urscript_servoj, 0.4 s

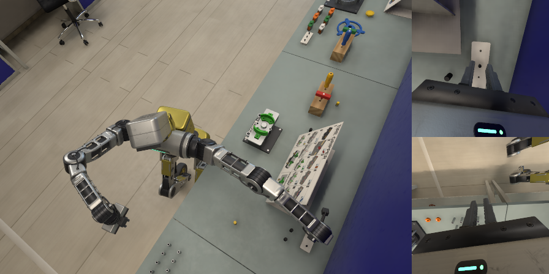R joints 120 14 -101 76 -61 94 156, 463 -31 177, 0 0 -100, -100 9 0, 16. L joints -46 118 -31 31 -22 79 96, 238 767 51, -19 9 -98, 39 92 0, 26. Torso joints 302. Base. Camera 498 520 1316, -41 -26 -88, -31 94 -13
servoj([2.0882, 0.2371, -1.7617, 1.3318, -1.0704, 1.6323, 2.7198]) # right
rq_move(219) # right
servoj([-0.7993, 2.0569, -0.5327, 0.5422, -0.3886, 1.3801, 1.6686]) # left
rq_move(195) # left
set_torso([0.302])
set_base([0.000, 0.000, 0.0000])

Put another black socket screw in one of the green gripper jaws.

servoj([-0.8259, 2.0477, -0.5159, 0.5505, -0.3847, 1.3561, 1.6722]) # left
set_base([0.000, 0.000, -0.0003])
